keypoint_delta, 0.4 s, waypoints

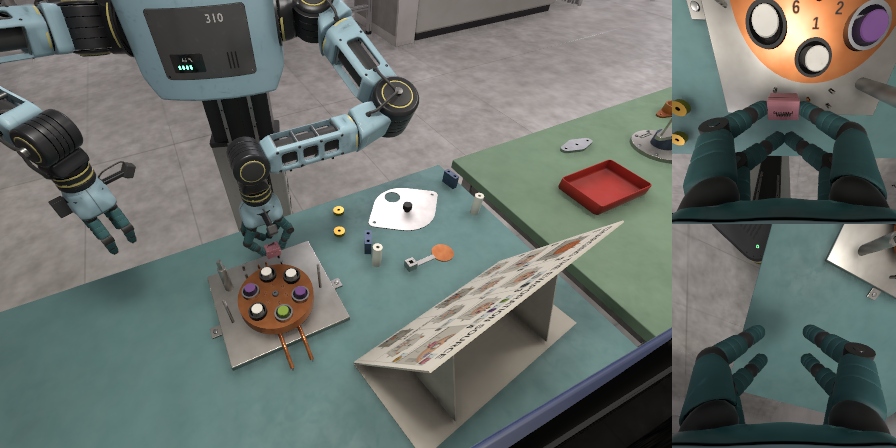R -446 526 487, 0 100 0, 74 0 -67, 38, tips 18 -27 131, 19 27 131, -19 28 131, -19 -27 131. L -169 622 547, 1 100 1, -90 1 -43, 27, tips 19 21 130, 19 -22 131, -19 -6 127, -19 8 127. Base. Camera 1555, -2 72 69, 100 3 0

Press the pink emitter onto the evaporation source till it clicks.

R499500500498500503504500497i500501500m500500500r500500500 L469528500512500505486501492t500490497i500517495m500502499r500499499 B500500500
